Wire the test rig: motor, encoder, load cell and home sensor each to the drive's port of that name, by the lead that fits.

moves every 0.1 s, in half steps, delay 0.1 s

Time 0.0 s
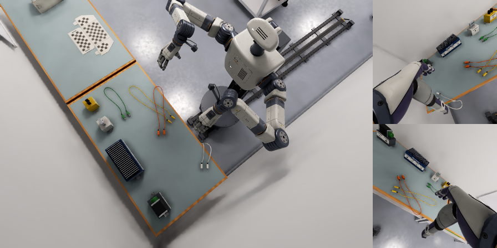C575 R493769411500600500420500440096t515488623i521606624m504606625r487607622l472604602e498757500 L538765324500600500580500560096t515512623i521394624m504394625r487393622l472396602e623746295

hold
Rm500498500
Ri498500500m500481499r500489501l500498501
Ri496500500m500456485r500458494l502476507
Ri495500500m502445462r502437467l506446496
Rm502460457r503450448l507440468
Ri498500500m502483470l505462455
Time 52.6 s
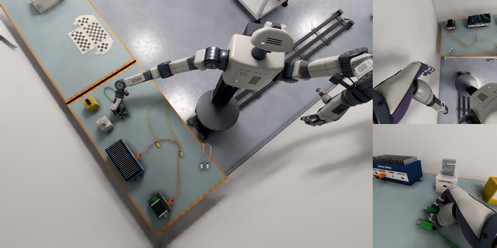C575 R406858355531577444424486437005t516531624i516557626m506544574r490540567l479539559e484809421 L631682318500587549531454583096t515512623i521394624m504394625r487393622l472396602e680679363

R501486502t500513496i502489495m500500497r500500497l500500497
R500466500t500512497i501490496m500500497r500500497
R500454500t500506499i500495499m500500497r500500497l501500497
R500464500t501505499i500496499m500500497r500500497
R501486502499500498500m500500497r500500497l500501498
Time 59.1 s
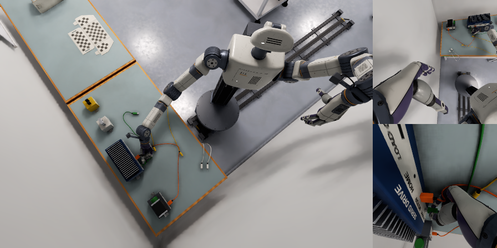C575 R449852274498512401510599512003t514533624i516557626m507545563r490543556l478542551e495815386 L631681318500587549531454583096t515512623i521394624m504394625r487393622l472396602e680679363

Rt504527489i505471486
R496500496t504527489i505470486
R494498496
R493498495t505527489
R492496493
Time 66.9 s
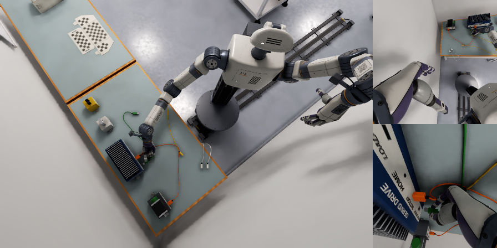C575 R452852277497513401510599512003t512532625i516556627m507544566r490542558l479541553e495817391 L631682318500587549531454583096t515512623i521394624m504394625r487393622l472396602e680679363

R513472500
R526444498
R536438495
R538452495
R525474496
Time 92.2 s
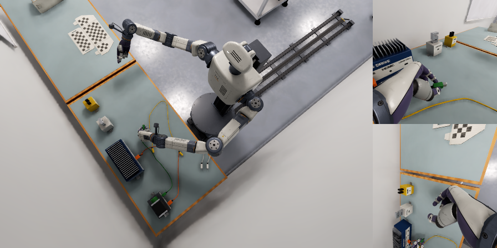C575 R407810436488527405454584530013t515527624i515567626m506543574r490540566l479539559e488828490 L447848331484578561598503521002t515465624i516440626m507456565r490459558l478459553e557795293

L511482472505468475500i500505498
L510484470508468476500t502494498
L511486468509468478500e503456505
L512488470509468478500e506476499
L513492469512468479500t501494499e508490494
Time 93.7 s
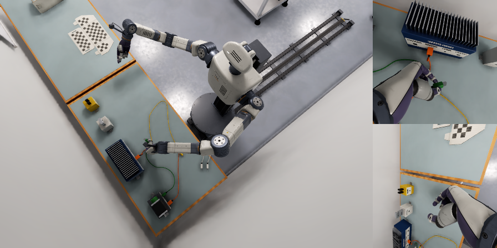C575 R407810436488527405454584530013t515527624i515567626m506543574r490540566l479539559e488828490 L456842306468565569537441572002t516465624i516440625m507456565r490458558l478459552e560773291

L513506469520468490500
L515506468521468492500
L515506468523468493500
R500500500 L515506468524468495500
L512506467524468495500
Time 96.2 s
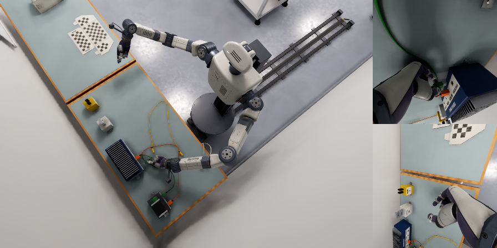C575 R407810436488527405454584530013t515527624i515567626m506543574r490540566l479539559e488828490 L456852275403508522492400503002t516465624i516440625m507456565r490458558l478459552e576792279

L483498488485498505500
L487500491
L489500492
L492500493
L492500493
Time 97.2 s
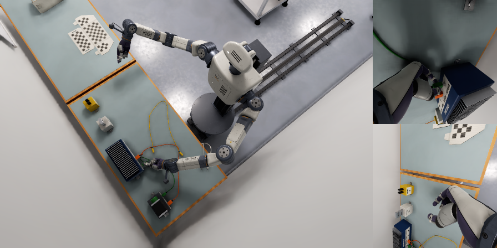C575 R407810436488527405454584530013t515527624i515567626m506543574r490540566l479539559e488828490 L452851271402507521495401511002t516465624i516440625m507456565r490458558l478459552e572793281

Lt502489496i502511496r500499499
L496500500t502482493i503518493
Lt503475490i504525490
L496500500i505525489
L495498498m500500499r500500499
L491496496i503526488l500499499
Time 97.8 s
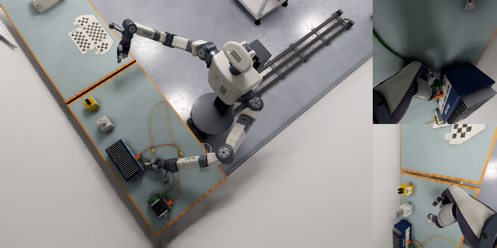C575 R407810436488527405454584530013t515527624i515567626m506543574r490540566l479539559e488828490 L451852272402508521495401511000t516463624i517440625m507455564r490457557l478459552e571793281

L489498496t504476490
L488496495
L488496495
L490496494
hold
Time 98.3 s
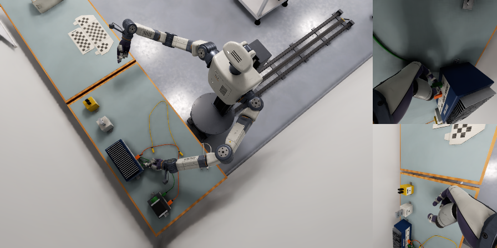C575 R408810436488527405454584530013t515527624i515567626m506543574r490540566l479539559e488828490 L450851271403508521494401511000t515463624i516440625m507455563r490457556l478458551e570794282

hold
hold
Lt506472486i506530485
L489496496t506471486
L488494495i506531484
L486494494
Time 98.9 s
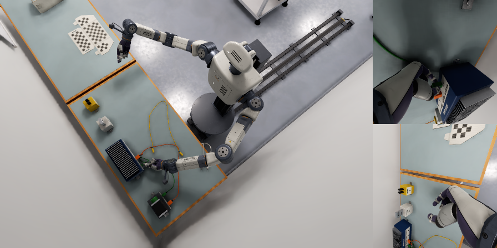C575 R408810436488527405454584530013t515527624i515567626m506543574r490540566l479539559e488828490 L450851271403508521494401511000t515462623i516440625m507455563r490457556l478458551e570794282

L485494492
L482492491
L481492489
L479490490t504471485
L483492493
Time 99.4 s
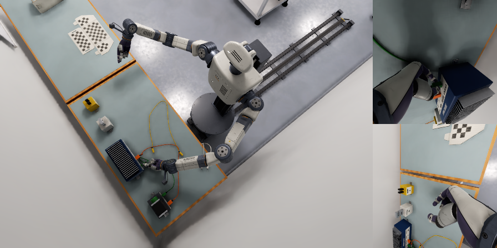C575 R408810436488527405454584530013t515527624i515567626m506543574r490540566l479539559e488828490 L449851270403508521494401511000t516462623i516440625m507455563r490457556l478458551e569795283

L484492490
hold
hold
hold
L492496497t504476490i505528488
L499498503t504480492i504524490
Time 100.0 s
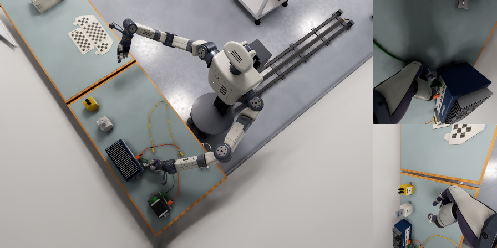C575 R408810436488527405454584530013t515527624i515567626m506543574r490540566l479539559e488828490 L449851270403508521494401511000t513461623i515439625m507455563r490457556l478458551e568795284

L503502505t504482493i504522491
L506502504t501484494i500520492
L505502502t499485495i496518493
L507502505t500486495i500517494
Li503515495
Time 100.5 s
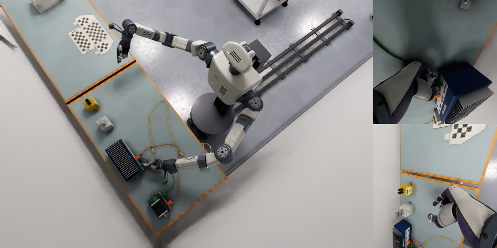C575 R407810436488527405454584530013t515527624i515567626m506543574r490540566l479539559e488828490 L449851270402507520495401511001t515463624i516440625m507455563r490457556l478458551e570794282

Lt500485495i502514495
Li502514495
hold
Li502513495
R501490502501500502500 Lt499493498i501507498
R501474502504500503500 L504502503t500501500i500501500
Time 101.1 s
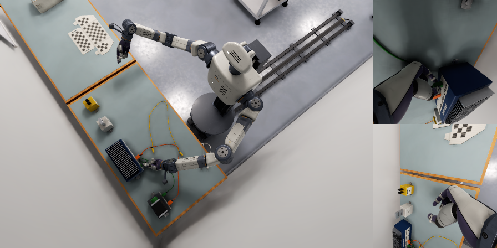C575 R407810436488527405454584530013t515527624i515567626m506543574r490540566l479539559e488828490 L450851271402507520495401511001t516464624i516440625m507455563r490457556l478458551e570794282

R503468501511502508500 Lt500502500i500498500
R504474500520506517500 Lt500504500i500496500
R504486498527508522500 L514498502t499507500i499493500m500500502r500501502l500501501
R503490496530508525500 L531498504t499507500i499496500m500503504r500503503l501503503
R503492496530508525500 L550484511503500496500t499504500m500500505r500502506l500501504
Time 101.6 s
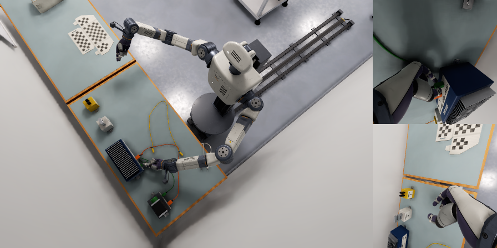C575 R407805436481538409447574542013t515527624i515567626m506543574r490540566l479539559e488824493 L451851271402507521495401511008t516469624i515435626m507455563r490458556l478458551e571794282

R505492497530508525500 L561462514508500489500m500502505r500501504l501501503
R504492498525508519500 L563438522514500484500m499500507l501501506
L559424533517502480500r500500502e545410491
L552422537517502480500m500499504r500500502
L544432534515502481500r500500502
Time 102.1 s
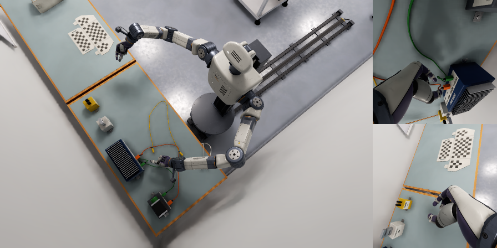C575 R408804436468553421439552560013t515527624i515567626m506543574r490540566l479539559e489820497 L466841276403515521485401503012t515473624i515433626m506457572r490460562l479461558e583777276

L542450530507504483500r500500502
L543464532495508487500r500500502
L547476537487512487500r500500502
L552476541482516487500
L555472542479518486500
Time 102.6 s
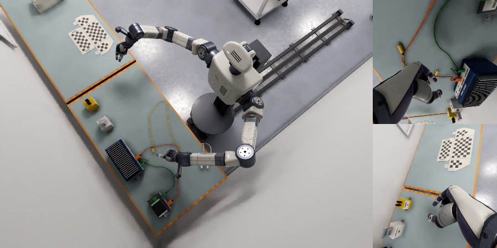C575 R407804436468552421439553560013t515527624i515567626m506543574r490540566l479539559e489820496 L478829285407528526472404502013t515473624i515433626m507457574r490460565l479461559e591761277

L560470544479518486500e527436522
L563468545478518484500
L562464547478518482500
L562462547476520483500
L563460549475520481500
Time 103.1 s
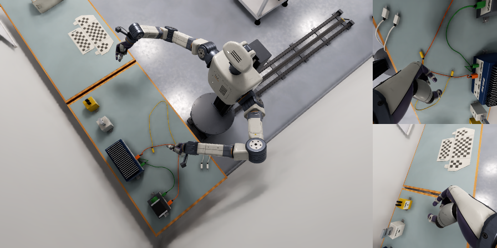C575 R407804436468552421439553559013t515527624i515567626m506543574r490540566l479539559e489820496 L494821296417545533462411525013t515473624i515433626m507457574r490460566l479461559e599745283

L562456547477522480500
L562452547477522480500e532462524
L559452546475522481500e532476515
L557452543476520483500e528484511
L554450540478520482500e524480517
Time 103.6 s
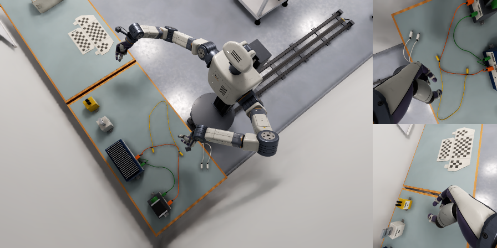C575 R407804436468552421439553559013t515527624i515567626m506543574r490540566l479539559e489820496 L511811309432565534456427552013t515473624i515433626m507457574r490460566l479461559e608734290

L549450540478518482500e519482515
L547452539478518484500e514484515
L542452535479518486500e513480518
L540456531482516487500e512480519
L537458529484514486500e506488513
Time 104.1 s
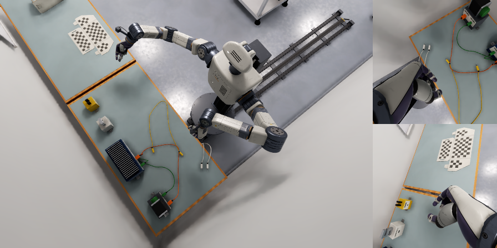C575 R407804436468552421439553559013t515527624i515567626m506543574r490540566l479539559e489820496 L525799318448580529457446572013t515473624i515433626m507457574r490460566l479461559e614729294

L526470521488512490500e502498504
L512484510
L503496501499502498500
hold
hold
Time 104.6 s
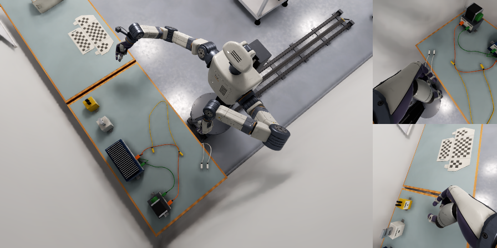C575 R407804436468552421439553559013t515527624i515567626m506543574r490540566l479539559e489820496 L531792322456586526459455580013t515473624i515433626m507457574r490460566l479461559e615728295

L498502501 B500500501
B500500508
B500500522
B500500537
B500500550
